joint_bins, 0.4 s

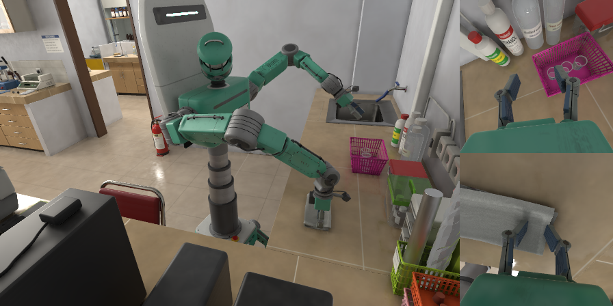R joints 108 13 38 79 -55 -50 29, 581 -172 19, -1 3 -100, 25 -97 -3, 32. L joints 148 63 21 114 -121 -35 64, 587 461 229, 75 1 -66, -1 -100 -2, 62. Torso joints 306. Base. Camera 761 -1012 766, -49 73 -47, 85 53 -7

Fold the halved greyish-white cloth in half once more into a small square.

124 127 128 125 129 129 127 51 108 128 136 89 109 130 152 137 128 128 128 128
